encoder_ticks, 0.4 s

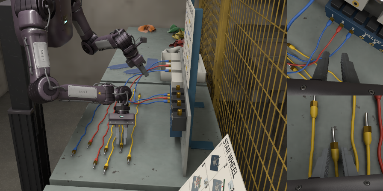R joints 10 28 -51 90 15 -97 118, 398 -243 19, 3 -54 -84, -100 -7 1, 20. L joints 17 17 -41 111 -32 -104 100, 478 86 214, 48 27 -84, 49 -87 0, 20. Torso joints 925. Base. Camera 545 -1401 771, -4 91 -42, 100 6 2
2159,2371,1463,3067,2219,942,3386,20,2243,2239,1584,3317,1681,870,3189,20,925,0,0,2048

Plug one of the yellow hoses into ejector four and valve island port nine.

2158,2367,1462,3053,2221,954,3387,0,2244,2237,1585,3314,1681,871,3188,20,925,0,0,2048
